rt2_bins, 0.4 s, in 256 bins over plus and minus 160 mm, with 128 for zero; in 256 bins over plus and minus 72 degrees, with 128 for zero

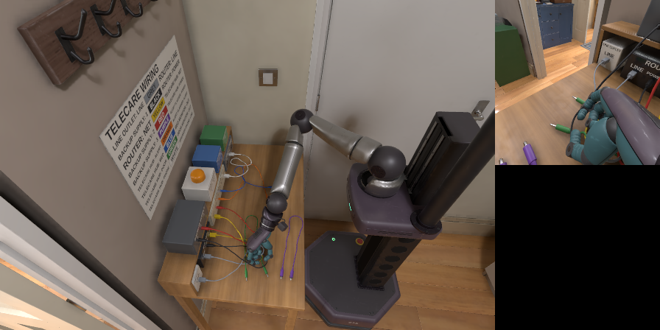R 462 253 826, -25 45 -86, 87 49 0, 8, tips 17 31 107, 18 63 108, 6 43 74, -10 40 66, -21 39 59. Base. Camera 394 685 1845, 14 -67 -73, -99 -13 -6

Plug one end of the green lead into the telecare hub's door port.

0 123 137 113 128 128 128 234 128 128 128 128 128 128 128 128 128 128 128 128 128 128 128 128 128 128
